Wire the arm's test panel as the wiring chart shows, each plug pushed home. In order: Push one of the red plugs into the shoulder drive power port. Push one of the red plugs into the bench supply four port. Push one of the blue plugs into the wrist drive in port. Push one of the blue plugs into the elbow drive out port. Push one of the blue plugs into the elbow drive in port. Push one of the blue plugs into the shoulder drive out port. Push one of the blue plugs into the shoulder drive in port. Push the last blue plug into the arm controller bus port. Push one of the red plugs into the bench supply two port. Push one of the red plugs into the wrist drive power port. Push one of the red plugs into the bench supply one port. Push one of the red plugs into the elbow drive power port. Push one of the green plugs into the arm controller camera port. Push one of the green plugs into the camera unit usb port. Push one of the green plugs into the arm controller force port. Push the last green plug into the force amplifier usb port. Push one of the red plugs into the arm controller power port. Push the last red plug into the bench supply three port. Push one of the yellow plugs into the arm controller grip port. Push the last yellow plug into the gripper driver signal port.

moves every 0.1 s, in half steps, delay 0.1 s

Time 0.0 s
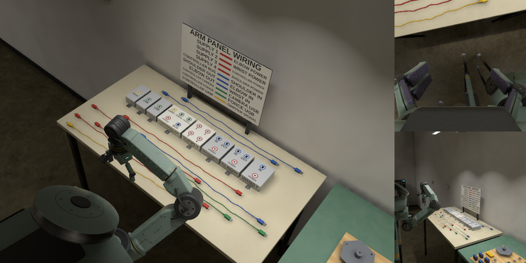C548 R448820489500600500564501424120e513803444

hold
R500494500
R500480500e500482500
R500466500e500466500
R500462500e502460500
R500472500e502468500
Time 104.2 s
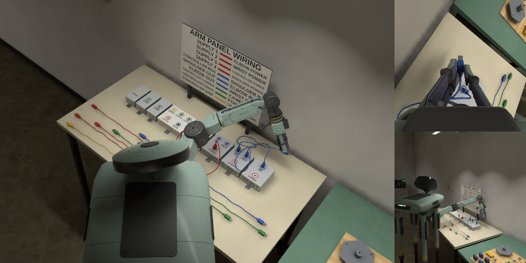C548 R621851554536586464496463407015e517832554

R446468508481440529500e460466510
R444470511481440527500
R443474513479440525500
R445478513477440523500
R445482515477440521500e442484511
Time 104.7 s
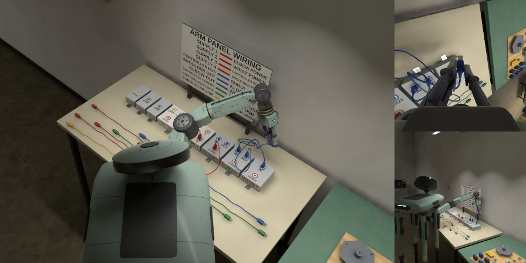C548 R605843557532589468555455430015e504826557

R443484517475440517500e435486513
R443486519473442515500e432494511
R441490521469442513500e430500511
R441492521466442512500e424504509
R439496523464444512500e426512509
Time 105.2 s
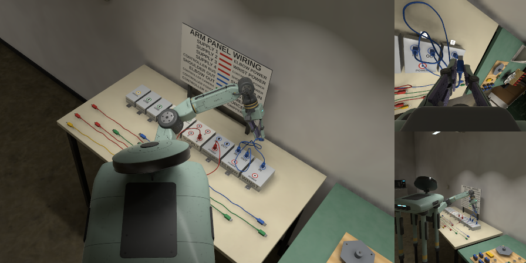C548 R590840562538586465588455484015e485824560

R439500525462448512500e426514505
R437504529458448510500e424516503
R437508531458448510500
R435518533456450512500
R436528537455454512500
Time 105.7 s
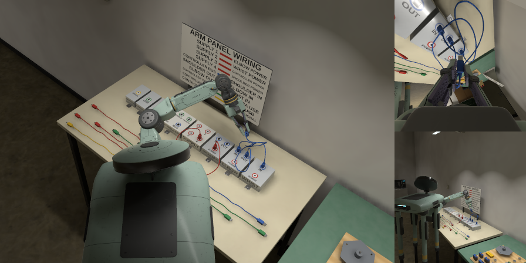C548 R573841569550575457584469544015e464829561

R440542541455456512500
R446556541458460512500e442538493
R463564534470474509500e460534494
R479564525484486507500
R493558516
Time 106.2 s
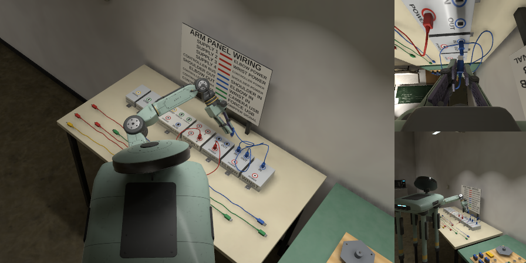C548 R559854579559564451565499576015e451840560

R498546508
R500524504
hold
hold
hold
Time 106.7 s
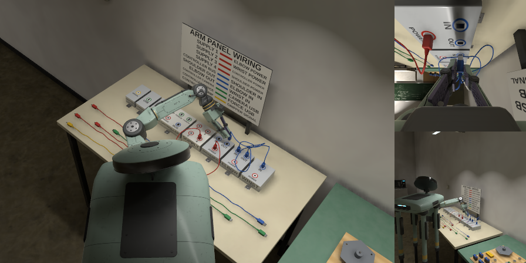C548 R559862581559565451564500577015e451843560

R494514504
R488528511
R490530508
R496524504
R500516500
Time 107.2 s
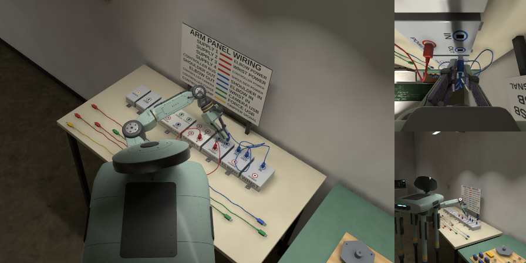C548 R557867583559564451564500577015e450847560

R500514500
R500518500e496502498
R500520500
R500520500
R500524500
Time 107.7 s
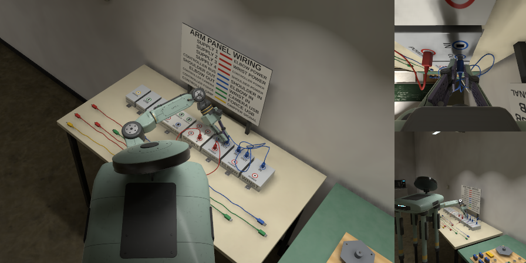C548 R557871583559564451564500577015e449848560

R500526500
R500530500
R502524500
hold
hold
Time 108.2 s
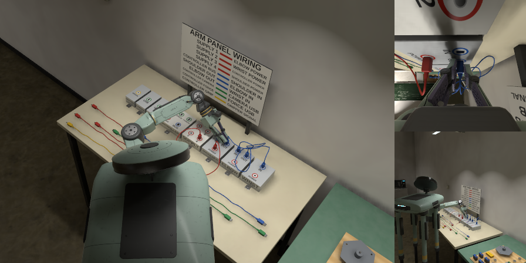C548 R557874583560563451564499577015e449850560

hold
R502508500
R502498500
R502496498
hold
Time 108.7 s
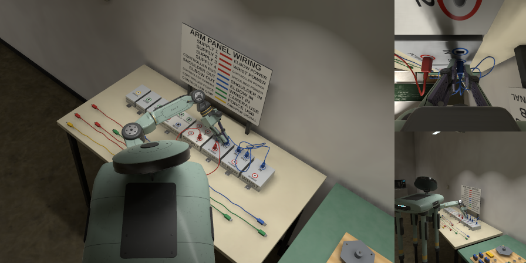C548 R557874583559565451564500577015e449849560

hold
R500502500
R500506500498500498513
hold
hold
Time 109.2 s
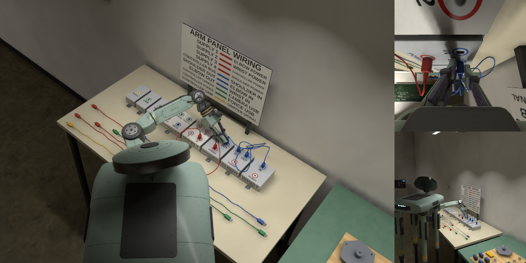C548 R557874583559564451564500577020e449850560

hold
R498500500
R490474506
R481440513502500500500e496462496
R474414511510506494500
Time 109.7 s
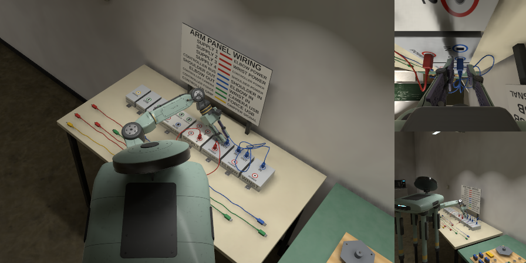C548 R555868584559564451564500577028e449846560

R474400503519514485500
R479400481533524474500
R486400459548534466500e473476487
R497414438556540461500e465488484
R509432424560542459500
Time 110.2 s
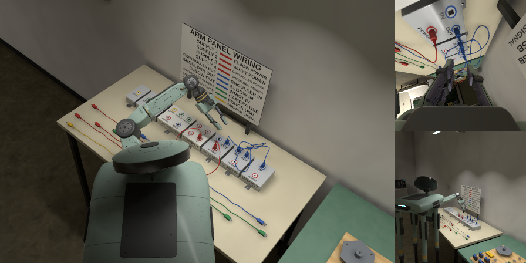C548 R550841577564565459575458551028e442839556

R514456417560542461500
R518470417560542463500
R522478417560542465500e492524498
R522488419559540469500
R524494419559540471500
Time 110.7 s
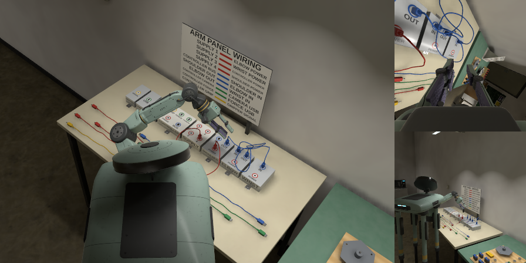C548 R556833554572563470562423486028e438845555

R526498419559540473500
R529502423557540477500
R529504425553540482500e527506513
R529508423553542486500e533496515
R531510423549542488500e539492516
